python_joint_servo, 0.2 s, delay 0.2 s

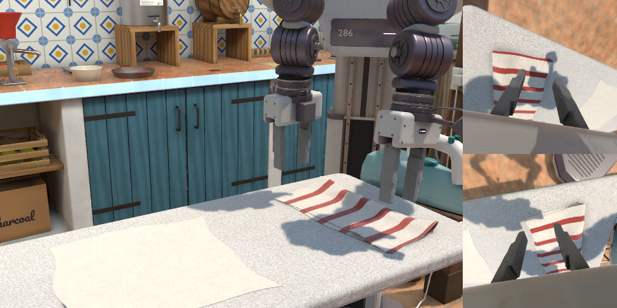R joints 104 19 -121 97 -62 9 116, 518 -121 948, 0 0 -100, -78 63 0, 51. L joints 98 6 -120 61 -59 13 21, 662 71 953, 18 -6 -98, 77 -62 18, 51. Torso joints 784. Camera 1465 15 1269, -92 -25 -30, -26 97 0
right.servo_j([1.807, 0.333, -2.114, 1.696, -1.079, 0.160, 2.025])
right.gripper.move(0.051)
left.servo_j([1.706, 0.106, -2.093, 1.063, -1.025, 0.228, 0.366])
left.gripper.move(0.051)
torso.move(0.784)

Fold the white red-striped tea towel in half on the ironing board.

right.servo_j([1.931, 0.410, -2.060, 1.918, -1.137, 0.192, 2.153])
right.gripper.move(0.084)
left.servo_j([1.835, 0.222, -2.032, 1.368, -1.097, 0.181, 0.503])
left.gripper.move(0.084)
